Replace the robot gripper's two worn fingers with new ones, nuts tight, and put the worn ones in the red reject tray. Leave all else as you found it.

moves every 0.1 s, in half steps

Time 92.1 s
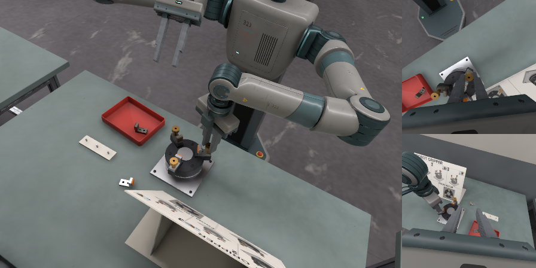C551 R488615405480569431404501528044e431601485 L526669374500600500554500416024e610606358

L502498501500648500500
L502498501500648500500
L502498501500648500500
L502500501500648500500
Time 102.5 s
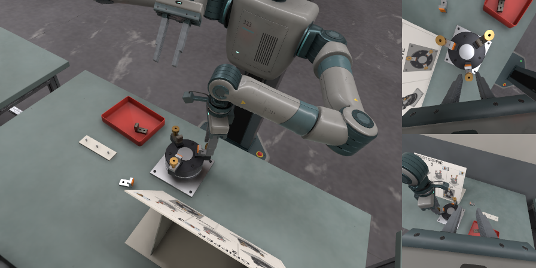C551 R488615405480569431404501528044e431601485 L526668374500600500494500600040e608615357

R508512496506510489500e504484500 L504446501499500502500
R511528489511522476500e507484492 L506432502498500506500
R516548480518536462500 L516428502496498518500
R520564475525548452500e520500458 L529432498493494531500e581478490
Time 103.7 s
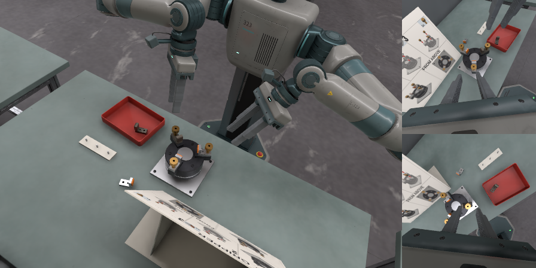C551 R497647392495599484480514597044e442600464 L542650372442580487481503598043e655620357

R519588477532566482500 L536484501498496540500
R513594483526550488500 L528486500497498531500
R505584491515530493500 L515490501499498519500
R503566499508516496500
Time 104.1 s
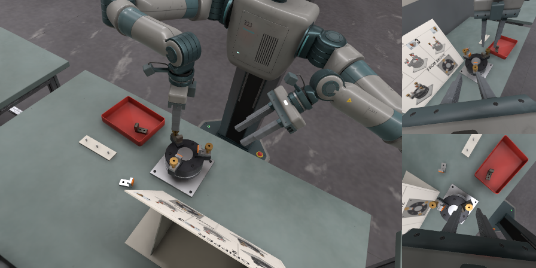C551 R499661389499600500507500600044e447605456 L546648371430569485479501598043e672626363

R499540502
hold
hold
hold
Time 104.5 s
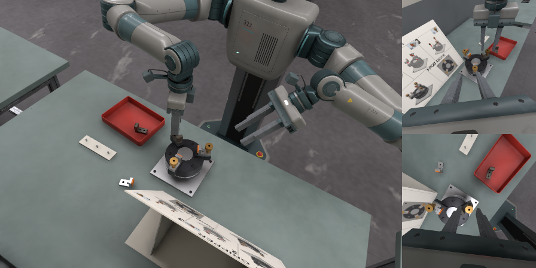C551 R499665389500600500509500600044e447608456 L546648371429569485479500598043e673626363

hold
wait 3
R498498506 L498498506
hold
hold
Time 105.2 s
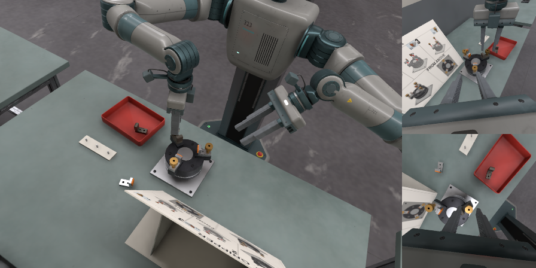C551 R499665389500600500509500600044e447608456 L546648372429569485479500598043e672626363

hold
L499498504
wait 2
R499508504500516500497
R497516501500530500496
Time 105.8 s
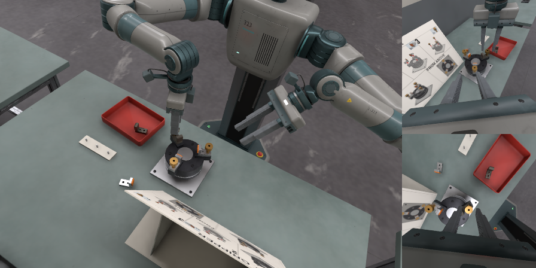C551 R499666390500600500513500599040e447609456 L546648372429569485479500598043e672626363

R497520501500542500500
R499518502500544500500
R499510502500532500500
hold
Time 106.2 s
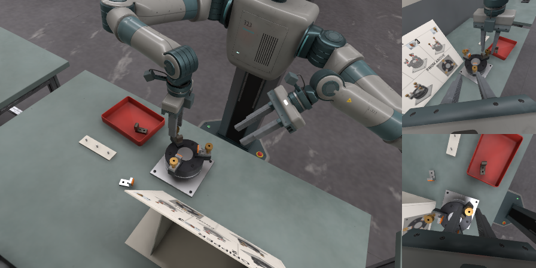C551 R498669389500600501534500594040e447610456 L546648372429569485479500598043e672626363

hold
R500498504498502499460
hold
R499498502
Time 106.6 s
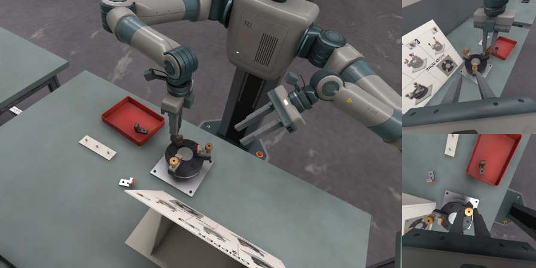C551 R499669389500600500535500594024e447610456 L546648372429569485479500598043e672626363

hold
R499498502500492500500
R499498502500454500500
R499498502500410500500
R499498502500374500500
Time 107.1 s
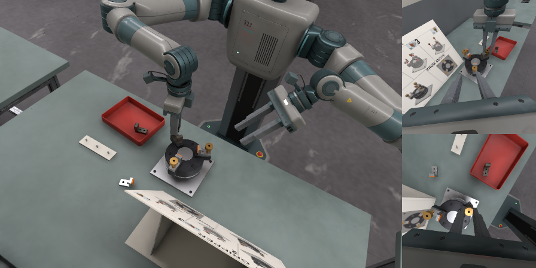C551 R499669389500600500516500599024e447611456 L546648372429569485479500598043e672626363

R499498502500360500500
R499498504500354500500
R499498504500352500500
R499498504500352500500
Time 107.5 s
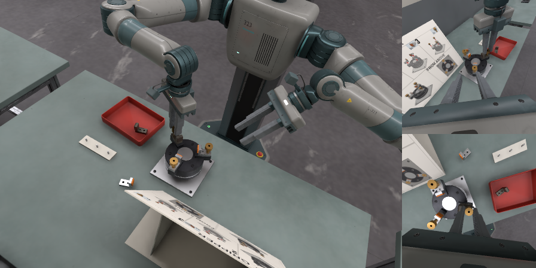C551 R499669389500600500440500580024e447613456 L546648372429569485479500598043e672626363

R499498504500352500500
R499498504500352500500 L499498504
R499498504500352500500
R499498504502352501500
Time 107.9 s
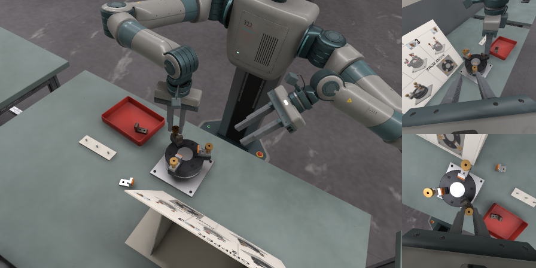C551 R499669389500600500400500509024e447614455 L546648372429569485479500598043e672626363

R499498504502352501500
R499498504502352501500
R499498504500352500500
R497498503500352500500e500500500
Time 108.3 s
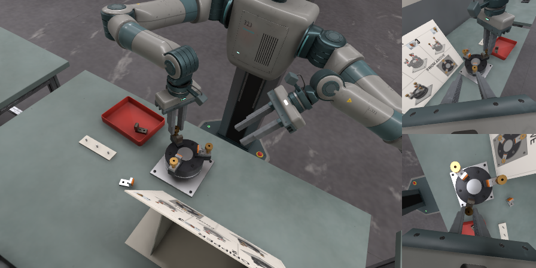C551 R499669389500600500427500432024e447616455 L546648372429569485479500598043e672626363

R497498503500352500500
R497498503500352500500
R497498503500352500500
R497498503500352500500
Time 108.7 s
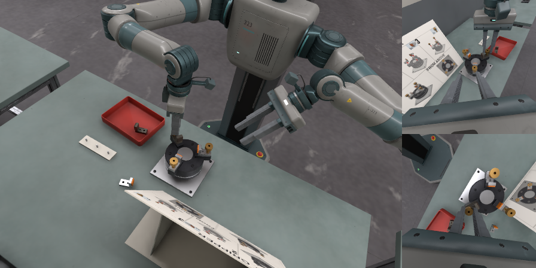C551 R499669389500600500501500400024e447616455 L546648372429569485479500598043e672626363

R497498503502352501500
R497498503502352501500
R497498503499354502500
R497498503499354502500
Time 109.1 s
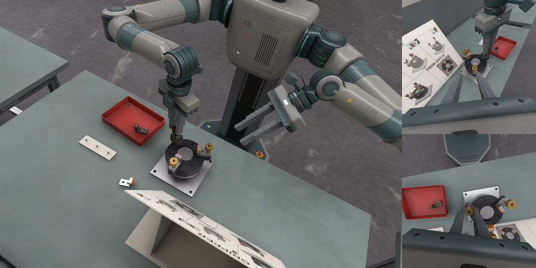C551 R499669390500600500575500434024e447618455 L546648372429569485479500598043e672626363

R497498501499352502500
R497498501500352500500
R497498501500360500500
R497498501499398502500
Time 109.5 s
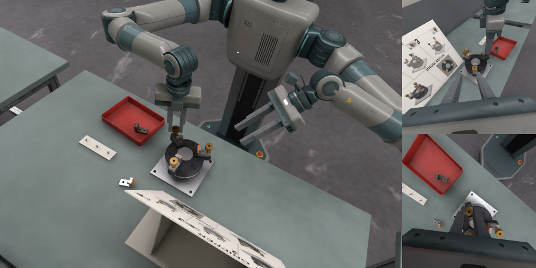C551 R499669390500600500600500510024e447619455 L546648372429569485479500598043e672626363

hold
hold
hold
R497498501499498502500
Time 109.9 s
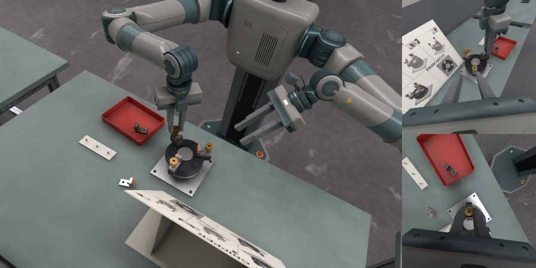C551 R499669390500600500594500534023e447619455 L546648372429569485479500598043e672626363

hold
hold
hold
R499498502499502502510
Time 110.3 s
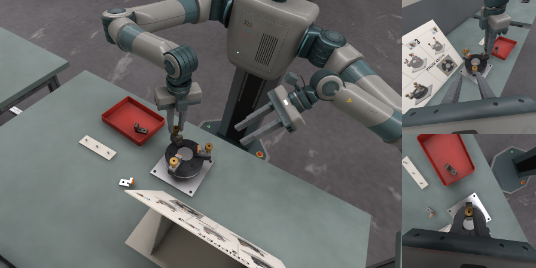C551 R499669390500600500594500535023e447619455 L546648372429569485479500598043e672626363

hold
hold
R499498502500500500500
R499498504500524500500e499474504
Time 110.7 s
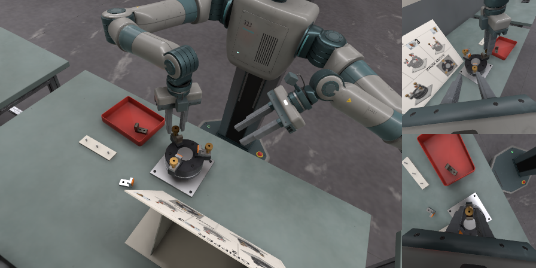C551 R499669389500600500594500534033e447619455 L546648372429569485479500598043e672626363

R499498504500568500500e498464506
R499496504500610500500
R500498504498636499500
R499498502498644499500
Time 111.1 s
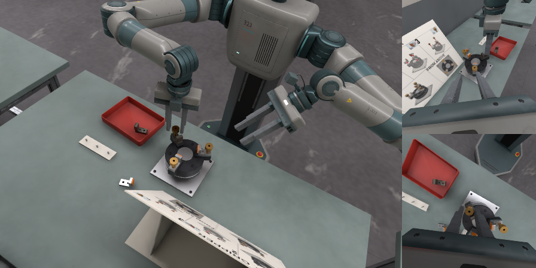C551 R499669389499600500597501476033e447614455 L546648372429569485479500598043e672626363

R499498502498648499500
R499498502500648500500
R499498504500648500500e503486499
R500498504500648500500
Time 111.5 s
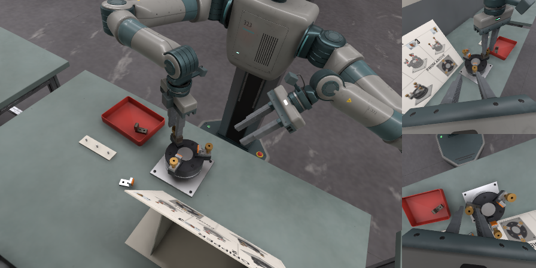C551 R498669389499600501547501412033e447612456 L546648372429569485479500598043e672626363

R501498503498648499500
R501498503498648499500
R499498504498648499500
R499498504498648499500
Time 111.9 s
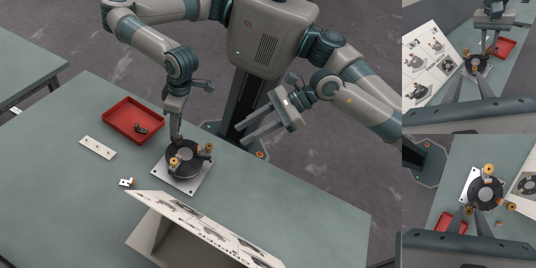C551 R499669389500600500466500406033e447610456 L546648372429569485479500598043e672626363

R499498502500648500500
R499498502500648500500
R499498502500648500500e502486501
R500498504499648502500
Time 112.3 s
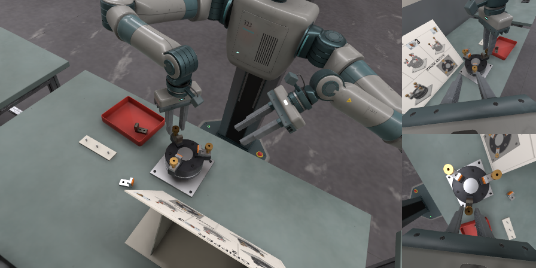C551 R498669389500600501408500462033e447608456 L546648372429569485479500598043e672626363

R499498504497648501500
R499496502497648501500
R499498502498648499500
R499498504500646500500e504482500
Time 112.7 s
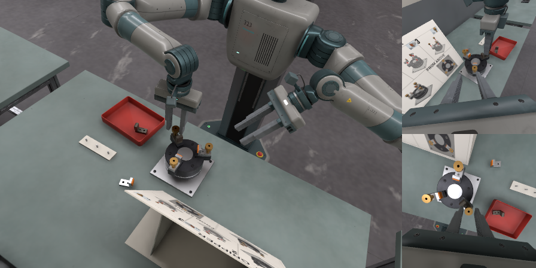C551 R498668389499600500410499543033e447606457 L546648372429569485479500598043e672626363

R499498504500646500500
R501498503500648500500
R501498503498648499500
R501498503498648499500
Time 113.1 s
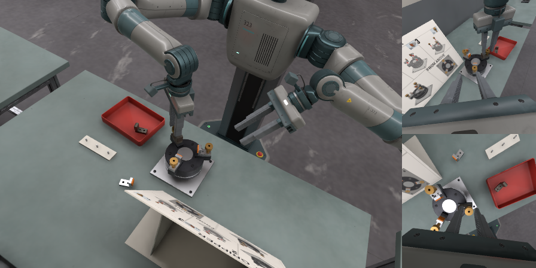C551 R499668389500600500471500596033e447602457 L546648372429569485479500598043e672626363

R499498504500648500500
R499498504500624500500
R499498504500578500500
hold
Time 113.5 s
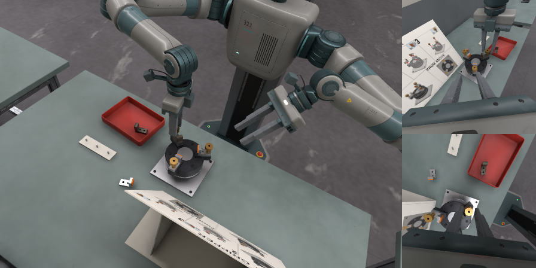C551 R498668390500600500533500595033e447600458 L546648372429569485479500598043e672626363

R499498502500512500500
R499498502500504500466
hold
hold
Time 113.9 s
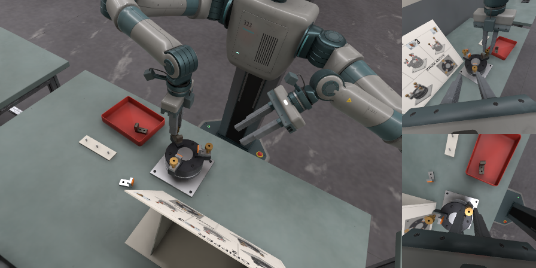C551 R498668390500600500536500593024e448600458 L546648372429569485479500598043e672626363

hold
R499498502500474500500
R499498502500430500500
R499498502500390500500e499512497
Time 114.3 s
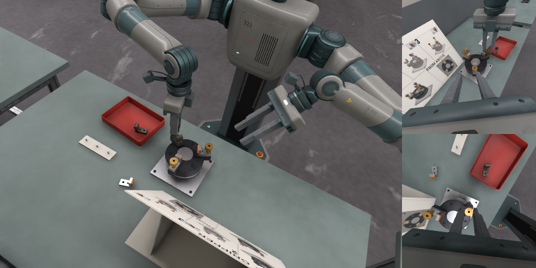C551 R498668389500600500515500599024e448601457 L546648372429569485479500598043e672626363

R499498502500366500500
R499498502500356500500
R499498504500354500500
R500498504500352500500
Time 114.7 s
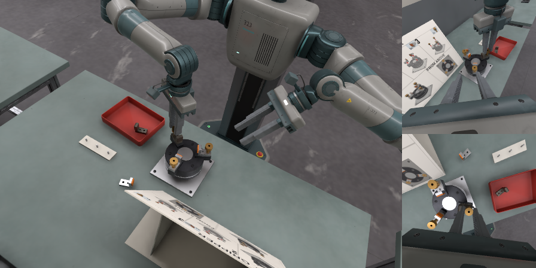C551 R498668389500600500440500580024e447603457 L546648372429569485479500598043e672626363

R500498504500352500500
R499498504500352500500
R499498504500352500500
R499498504502352501500
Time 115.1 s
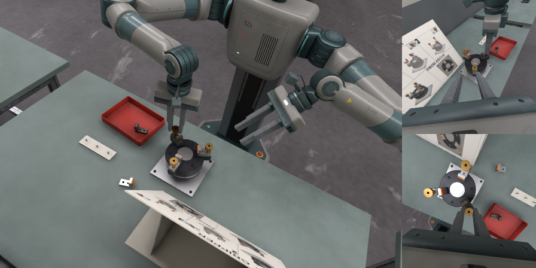C551 R499668389500600500400500509024e447606457 L546648372429569485479500598043e672626363

R499498504502352501500e501510496
R499498504502352501500
R499498504502352501500
R498498506502352501500
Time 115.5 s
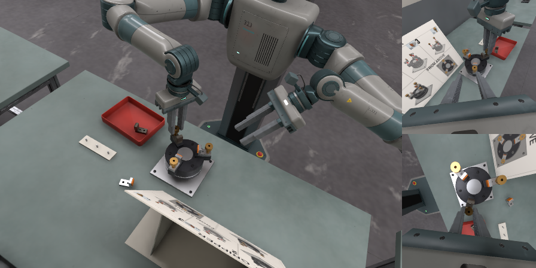C551 R499668389500600500427500432024e447608456 L546648372429569485479500598043e672626363

R496498505502352501500
R496498505502352501500
R497498503502352501500
R497498503502352501500
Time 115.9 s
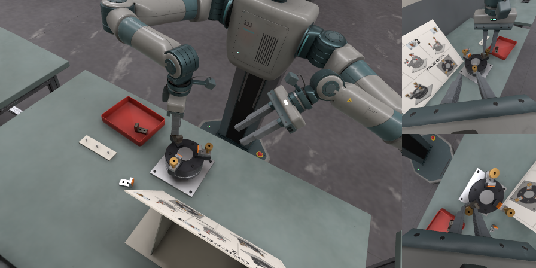C551 R499668389500600500501500400024e447611456 L546648372429569485479500598043e672626363

R497498503502352501500
R497498503502354501500
R497498503502354501500e501506498
R497498503502352501500
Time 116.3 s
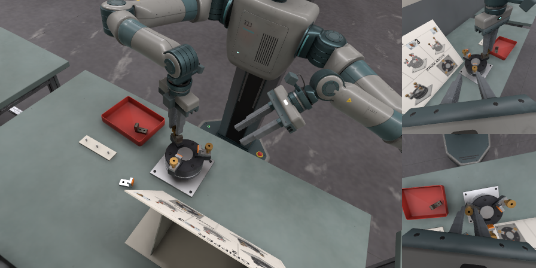C551 R499668390500600500575500433024e446613456 L546648372429569485479500598043e672626363

R497498503502352501500
R497498501501352503500
R497498501499352502500
R497498501499378502500
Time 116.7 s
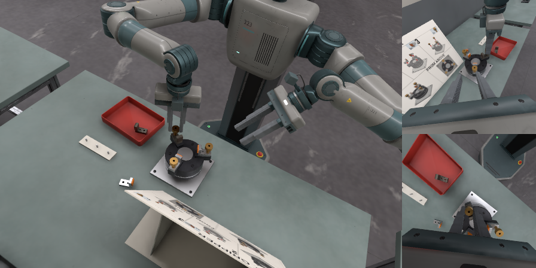C551 R499668390500600500599500510024e447614456 L546648372429569485479500598043e672626363

R497498501499422502500
R497498501499462502500
hold
hold
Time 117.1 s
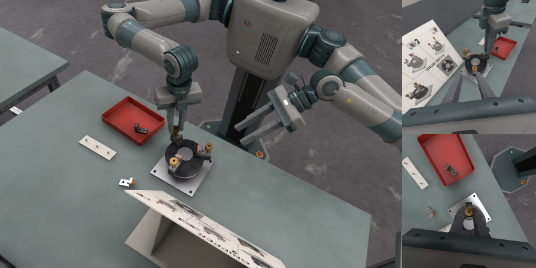C551 R499668390500600500594500534024e447615455 L546648372429569485479500598043e672626363

hold
R499498502499502502510
R499498502499502502509
hold
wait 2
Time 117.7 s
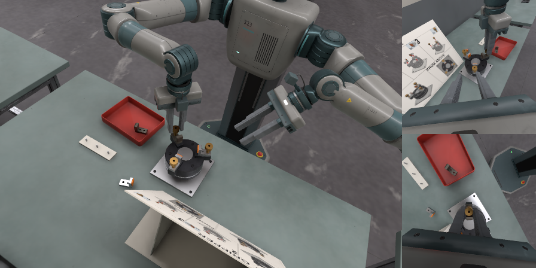C551 R499668390500600500594500534033e447615455 L546648372429569485479500598043e672626363

hold
R499498502500508500500
R499498502500546500500
R499498502498590499500
